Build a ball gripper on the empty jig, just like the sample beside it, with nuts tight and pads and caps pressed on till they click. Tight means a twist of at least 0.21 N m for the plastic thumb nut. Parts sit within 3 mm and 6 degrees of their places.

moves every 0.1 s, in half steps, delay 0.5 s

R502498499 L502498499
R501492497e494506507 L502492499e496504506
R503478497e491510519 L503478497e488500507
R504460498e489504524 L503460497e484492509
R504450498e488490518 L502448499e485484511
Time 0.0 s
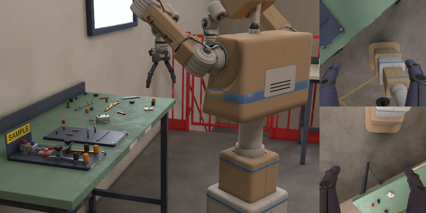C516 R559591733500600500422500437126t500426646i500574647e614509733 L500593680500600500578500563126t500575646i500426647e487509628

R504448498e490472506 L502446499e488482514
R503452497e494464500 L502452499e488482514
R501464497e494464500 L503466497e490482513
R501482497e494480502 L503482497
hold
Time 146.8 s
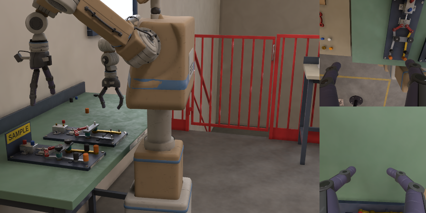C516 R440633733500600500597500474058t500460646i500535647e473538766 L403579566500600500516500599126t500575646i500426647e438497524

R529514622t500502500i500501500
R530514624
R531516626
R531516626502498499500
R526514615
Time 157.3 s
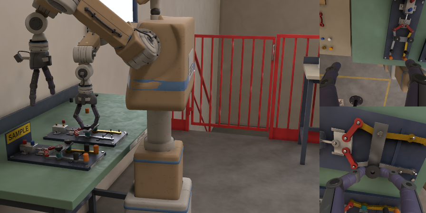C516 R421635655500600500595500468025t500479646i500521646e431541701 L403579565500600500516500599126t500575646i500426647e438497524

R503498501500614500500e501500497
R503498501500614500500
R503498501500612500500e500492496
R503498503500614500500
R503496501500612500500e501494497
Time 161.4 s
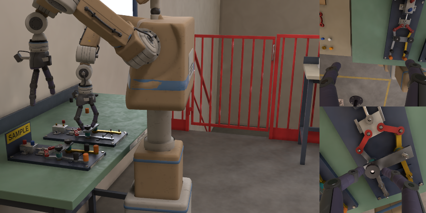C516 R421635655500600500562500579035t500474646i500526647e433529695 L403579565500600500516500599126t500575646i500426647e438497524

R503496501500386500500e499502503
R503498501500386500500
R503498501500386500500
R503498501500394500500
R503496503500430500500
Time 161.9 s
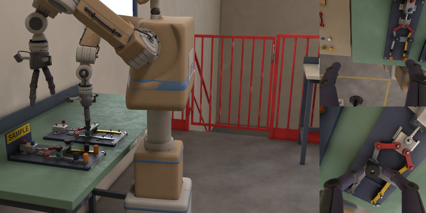C516 R421635655500600501466500594035t500474646i500526647e432529695 L403579565500600500516500599126t500575646i500426647e438497524

hold
hold
hold
R503498501500504500500t500506500i500494500
R503498501500512500500
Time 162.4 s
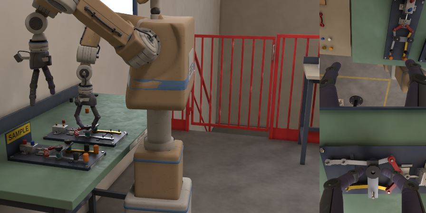C516 R421635655500600500403499522035t500474646i500526647e433526692 L403579565500600500516500599126t500575646i500426647e438497524

R503498501500536500500t500506500i500494500
R503498501498562501500t500501499i500498499
R503498501498586501500t500505498i500493498
R503498501500602500500t500509497i500488496
R503498501500608500500t500511496i500484494
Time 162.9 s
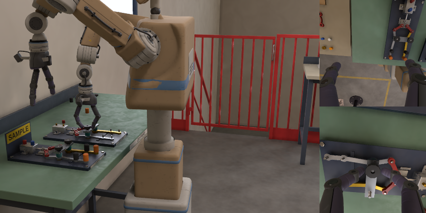C516 R421635655500600501403500524027t500478646i500522647e433526693 L403579565500600500516500599126t500575646i500426647e438497524

R503498501500610500500
R501498502500614500500
R502496504500614500500t500510497i500485495
R503496503501610502500
R503498503501612502500
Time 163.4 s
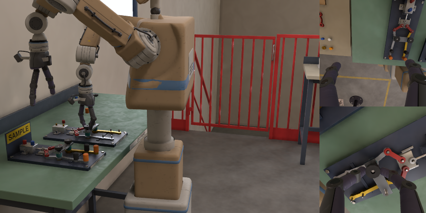C516 R421635655500600500445500583024t500480646i500521647e432531696 L403579565500600500516500599126t500575646i500426647e438497524

R503498501500612500500
R503496501500612500500
R503496503500612500500e500514504
R503498503500612500500e501504502
R503498503500610500500
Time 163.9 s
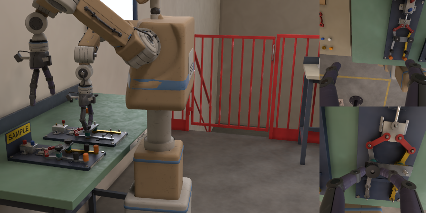C516 R421635655500600500539500592024t500479646i500520646e431538700 L403579565500600500516500599126t500575646i500426647e438497524

R503496503500612500500e499500498
R503496503500614500500
R503496501500612500500e500494496
R503498503500612500500e498500496
R503496503500612500500e498490494
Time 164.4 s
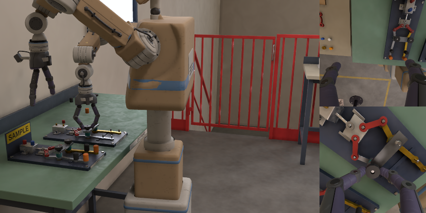C516 R421635655500600500598500519024t500479646i500520646e431541702 L403579565500600500516500599126t500575646i500426647e438497524

R503496503500612500500
R503496503500612500500e498498496
R503496503500612500500e499502498
R503496501500610500500e500496496
R503496501500614500500e502500499
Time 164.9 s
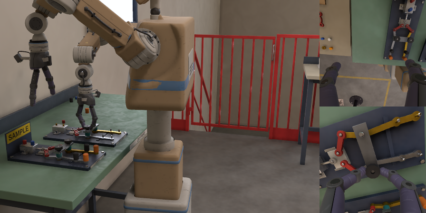C516 R421635655500600500570500429024t500480646i500520647e431541701 L403579565500600500516500599126t500575646i500426647e438497524

R503496501498612501500e497500499
R503496501498612501500e499504503
R503496501500610500500
R503496501500612500500
R503496501500606500500e502516504
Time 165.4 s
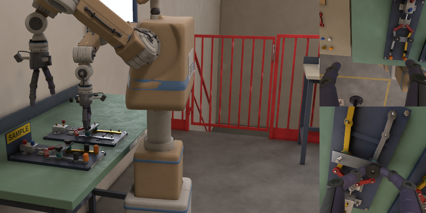C516 R421635655500600501479501402024t500480646i500520647e431541701 L403579565500600500516500599126t500575646i500426647e438497524

R503496501500566500500
R503496501500528500500
hold
hold
hold
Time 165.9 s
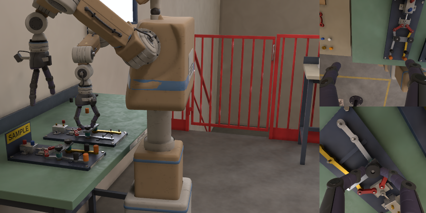C516 R421635655500600500408500462024t500480646i500520647e431544702 L403579565500600500516500599126t500575646i500426647e438497524

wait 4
R503494501499496503500t500506498i500493498
R503494501499488503500t500501500i500499500
R503496501500464500500t500498500i500502500
R503496501500436500500t500496500i500504500
R503496501500412500500t500496500i500504500
R503496503500396500500i500503500
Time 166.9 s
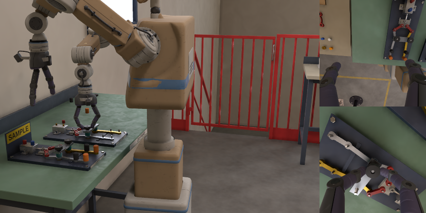C516 R421635655500600500404500473024t500480646i500520647e431544702 L403579565500600500516500599126t500575646i500426647e437497524

R503498501500392500500e498476490
R503498501500390500500t500499499
R503498503500390500500
R503496501500388500500
R503498503500390500500e503472481
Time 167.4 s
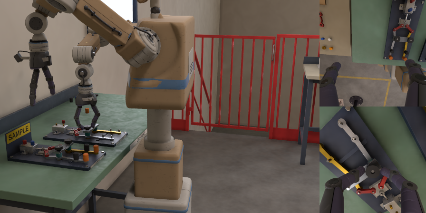C516 R421635655500600500422500437032t500476647i500524647e431542702 L403579565500600500516500599126t500575646i500426647e437497524

R503498503500390500500
R501496502500390500500
R503498501500390500500
R503498501500388500500
R503498503500388500500
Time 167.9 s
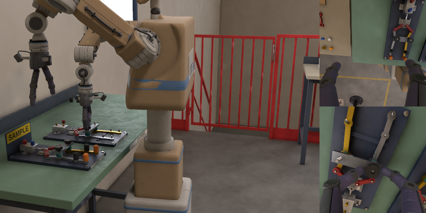C516 R421635655500600500518500402035t500474646i500525647e432535699 L403579565500600500516500599126t500575646i500426647e438497524

R503496501500388500500e502490490
R503496501500390500500e501496497
R503496501500390500500e500500500
R503498503500390500500e499504503
R503498503500388500500
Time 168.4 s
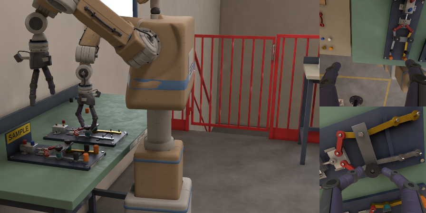C516 R421635655500600500592500460035t500474646i500525647e432529695 L403579565500600500516500599126t500575646i500426647e438497524

R501498502500390500500e500500500
R501498502500388500500e500500500
R503498501500390500500e499504503
R503496501500390500500e499504503
R503498501500390500500
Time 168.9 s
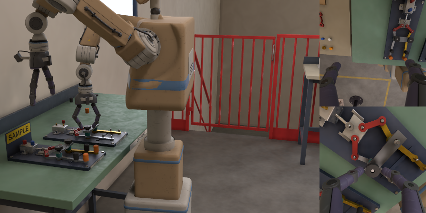C516 R421635655500600500585500553035t500474646i500525647e433528695 L403579565500600500516500599126t500575646i500426647e438497524

R503498501498390501500e499504503
R503498503498390501500
R503498503500388500500e499504503
R503498503500388500500
R503498501500390500500
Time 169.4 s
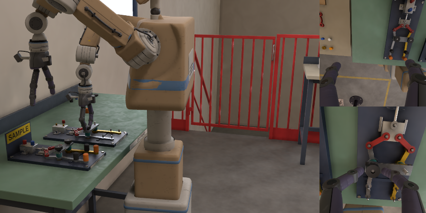C516 R421635655500600501513499599035t500474646i500525647e433529695 L403579565500600500516500599126t500575646i500426647e438497524

R503496501500396500500
R503496501500430500500
hold
hold
hold
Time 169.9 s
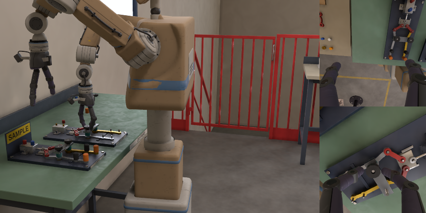C516 R421635655500600500425500566035t500474646i500525647e433528695 L403579565500600500516500599126t500575646i500426647e438497524

hold
hold
R503500501
hold
hold
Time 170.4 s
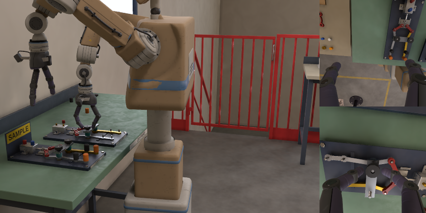C516 R421635655500600500403500522035t500474646i500525647e433525692 L403579565500600500516500599126t500575646i500426647e438497524

hold
R503498501500504500500t500504500i500494499
R503498501500512500500
R503498503500534500500t500504501i500494500
R503498503500560500500t500504500i500500501
R503496503500586500500t500501500i500499500
R503496501501602502500t500503498i500492497
R503498501501608502500t500506497i500486495
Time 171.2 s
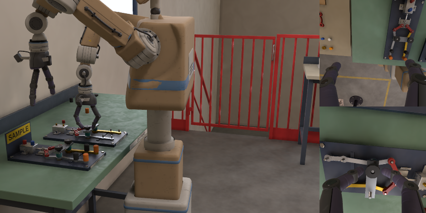C516 R421635655500600500403500525031t500476646i500523647e433526692 L403579565500600500516500599126t500575646i500426647e438497524

R503498501500612500500t500509497i500484494
R503498501498612501500
R503498501498612501500
R503496501501612502500
R503496501500610500500
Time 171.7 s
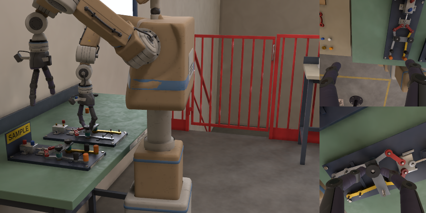C516 R421635655500600500438500579026t500479646i500521647e432531696 L403579565500600500516500599126t500575646i500426647e438497524

R503498501500610500500t500509497
R503498501500610500500
R503496501500612500500
R503496501500610500500e497504497
R503498501500612500500
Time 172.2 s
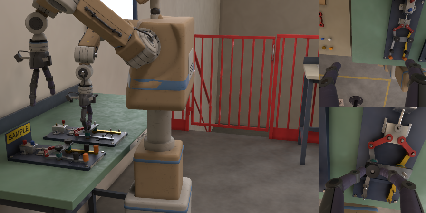C516 R421635655500600500532500595024t500479645i500520646e431537700 L403579565500600500516500599126t500575646i500426647e438497524

R503496501500612500500e498492494
R503496503500612500500
R503496501500612500500e501494497
R503498501500610500500
R503496501500610500500e498498494
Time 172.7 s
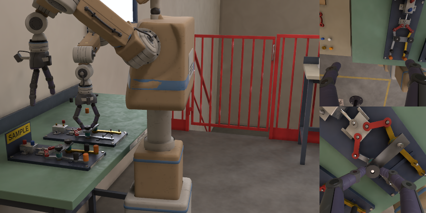C516 R421635655500600500596500527024t500479645i500520646e431541701 L403579565500600500516500599126t500575646i500426647e438497524

R503496503500614500500e499500498
R503496503500612500500e499498498
R503496503500612500500e500500500
R503496503500612500500e499498498
R503496503500610500500e499498498
